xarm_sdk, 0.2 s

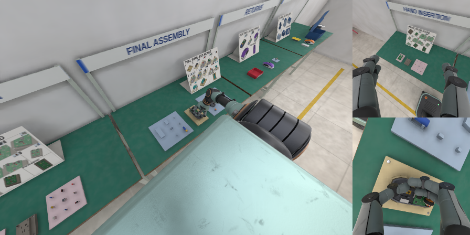R 400 -533 40, 17 30 -94, 90 35 27, 2, tips 0 -12 130, 12 2 129, -12 13 131. L 305 375 701, 63 38 -68, 39 -91 -14, 126, tips 0 75 145, 12 -74 147, -12 -74 147. Base. Head -42 56. Camera 104 -49 814, 42 -37 -83, -67 -74 0
right.set_servo_cartesian([399.8, -533.4, 39.6, 163.7, -12.2, 115.0])
right.set_gripper_position(15)
right.move_thumb(0.0, -11.7, 129.6)
right.move_index(11.5, 1.9, 129.5)
right.move_middle(-11.5, 13.3, 131.0)
left.set_servo_cartesian([305.2, 375.5, 700.6, -168.6, -46.4, 15.2])
left.set_gripper_position(850)
left.move_thumb(0.0, 75.2, 145.4)
left.move_index(11.5, -74.1, 146.5)
left.move_middle(-11.5, -74.1, 146.5)
base.move(0.0, 0.0, 0.0)
head.move(-42.0, 55.9)

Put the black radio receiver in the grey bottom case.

right.set_servo_cartesian([400.1, -534.2, 37.8, 159.9, -13.8, 115.8])
right.set_gripper_position(0)
right.move_thumb(0.0, -9.1, 127.9)
right.move_index(11.5, 1.8, 129.5)
right.move_middle(-11.5, 8.4, 128.9)
left.set_servo_cartesian([305.3, 375.7, 700.6, -168.7, -46.4, 15.2])
base.move(0.0, -0.1, 0.0)
